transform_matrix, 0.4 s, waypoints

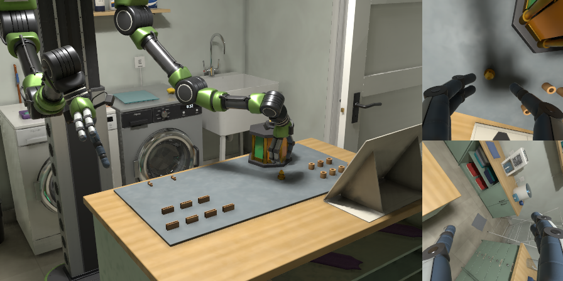R 845 -224 1213, 80 -4 -59, 53 -41 74, 126, tips 0 -75 146, 12 74 147, -12 74 147. L 621 561 945, 1 -1 -100, -22 98 -1, 58, tips 0 38 145, 12 -37 147, -12 -37 147. Base. Camera 1840 -537 1573, -80 51 -32, 54 84 -2
right matrix: 0.276 0.527 0.804 0.845 0.909 -0.415 -0.040 -0.224 0.312 0.742 -0.593 1.213; gripper: 0.126; thumb: 0.000 -0.075 0.146; index: 0.012 0.074 0.147; middle: -0.012 0.074 0.147
left matrix: -0.977 -0.215 0.009 0.621 -0.215 0.977 -0.007 0.561 -0.008 -0.009 -1.000 0.945; gripper: 0.058; thumb: 0.000 0.038 0.145; index: 0.012 -0.037 0.147; middle: -0.012 -0.037 0.147
base: 0.000 0.000 0.000

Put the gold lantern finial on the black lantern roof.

right matrix: 0.275 0.527 0.804 0.845 0.909 -0.414 -0.040 -0.223 0.312 0.742 -0.593 1.214
left matrix: -0.973 -0.232 -0.002 0.627 -0.232 0.973 -0.002 0.554 0.002 -0.002 -1.000 0.886; thumb: 0.000 0.039 0.145
